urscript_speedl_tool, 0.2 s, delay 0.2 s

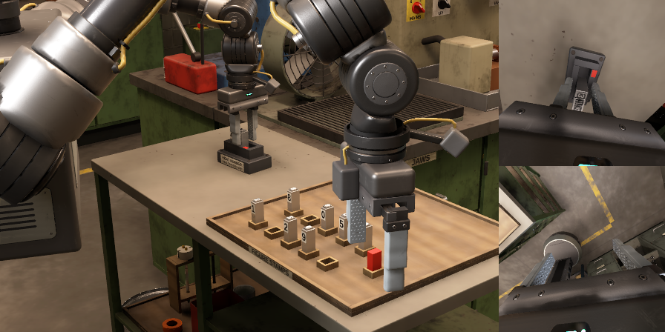R 125 420 813, 0 100 0, 20 0 -98, 110. L -34 589 1748, 0 100 0, -78 0 -63, 35. Camera 1510, -1 35 94, 100 4 0

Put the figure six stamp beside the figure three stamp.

speedl(in_tool([0.000, 0.000, 0.000, 0.00, 0.00, 0.00]), a=5) # right
rq_move(0) # right
speedl(in_tool([0.104, 0.028, -0.102, 0.00, 0.00, 0.00]), a=5) # left
rq_move(173) # left
